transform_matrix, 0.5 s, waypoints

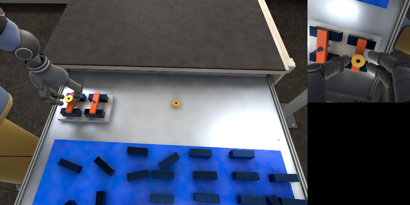R 432 190 87, 1 1 -100, -95 -31 -1, 38, tips 0 -31 176, 15 29 178, -15 29 177. Base. Camera 848 -98 670, -12 49 -86, 98 20 -3
matrix: 0.309 -0.951 0.005 0.432 -0.951 -0.309 0.005 0.190 -0.003 -0.007 -1.000 0.087; gripper: 0.038; thumb: 0.000 -0.031 0.176; index: 0.015 0.029 0.178; middle: -0.015 0.029 0.177
base: 0.000 0.000 0.000

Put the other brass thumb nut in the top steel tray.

matrix: -0.594 -0.804 0.007 0.433 -0.804 0.594 0.006 0.190 -0.009 -0.002 -1.000 0.087; thumb: 0.000 -0.032 0.177
